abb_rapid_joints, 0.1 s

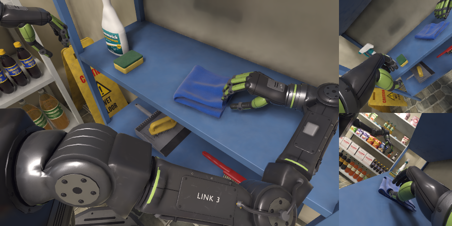R joints -20 61 51 70 139 -106 -78, 290 -518 502, 33 62 -71, 34 62 70, 22, tips 15 29 125, 21 65 125, 4 65 126, -13 66 122, -28 68 109. L joints 110 30 -85 113 83 -56 39, 426 -51 624, 13 -17 -98, -59 78 -21, 35, tips 15 -22 125, 21 -71 125, 4 -72 125, -13 -72 122, -27 -74 109. Torso joints 243. Camera -131 -346 938, 67 0 -74, -6 -100 -5
T_ROB_R: MoveAbsJ [-20.1,60.5,50.7,69.9,138.5,-105.8,-77.8], vmax, fine, tool0;
T_ROB_R: g_MoveTo 21.6;
T_ROB_R: Set_thumb [15.1,28.6,124.8];
T_ROB_R: Set_index [20.9,65.1,125.2];
T_ROB_R: Set_middle [3.9,65.2,125.6];
T_ROB_R: Set_ring [-12.6,66.1,121.9];
T_ROB_R: Set_little [-27.7,68.0,109.1];
T_ROB_L: MoveAbsJ [109.7,30.5,-84.8,112.9,83.3,-55.5,38.8], vmax, fine, tool0;
T_ROB_L: g_MoveTo 35.2;
T_ROB_L: Set_thumb [15.0,-21.6,124.6];
T_ROB_L: Set_index [21.0,-71.5,125.1];
T_ROB_L: Set_middle [4.2,-72.3,125.0];
T_ROB_L: Set_ring [-12.5,-72.4,121.5];
T_ROB_L: Set_little [-27.4,-74.4,109.1];
Set_torso [243.0];

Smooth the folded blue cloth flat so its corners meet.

T_ROB_R: MoveAbsJ [-19.4,59.9,50.1,69.1,139.1,-106.1,-78.4], vmax, fine, tool0;
T_ROB_R: Set_thumb [15.2,28.6,124.9];
T_ROB_R: Set_index [20.9,65.3,125.2];
T_ROB_R: Set_middle [3.9,65.9,125.1];
T_ROB_R: Set_ring [-12.6,66.1,122.0];
T_ROB_R: Set_little [-27.6,67.9,109.1];
T_ROB_L: g_MoveTo 35.7;
T_ROB_L: Set_thumb [15.1,-21.5,124.2];
T_ROB_L: Set_index [21.1,-71.4,125.1];
T_ROB_L: Set_middle [4.2,-72.1,125.5];
T_ROB_L: Set_ring [-12.0,-72.3,121.1];
T_ROB_L: Set_little [-27.2,-74.0,109.0];
